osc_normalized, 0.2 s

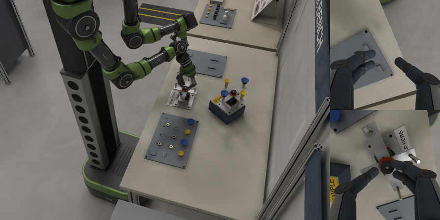R 391 174 131, -1 -1 -100, -96 27 1, 25, tips 0 -21 145, 12 21 146, -12 22 147. L 245 488 120, 0 0 -100, -89 46 0, 36, tips 0 27 145, 12 -26 147, -12 -26 146. Base. Camera 709 -1020 1374, -22 61 -76, 94 35 1

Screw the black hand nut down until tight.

[-0.004, 0.011, -0.039, -0.001, 0.002, 0.659, 0.59, 0.000, 0.000, 0.000, 0.000, 0.000, 0.000, 0.000, 0.000, 0.000, 0.000, 0.000, 0.000, 0.000, 0.000, 0.000, 0.43, 0.000, 0.000, 0.000, 0.000, 0.000, 0.000, 0.000, 0.000, 0.000, 0.000, 0.000, 0.000]
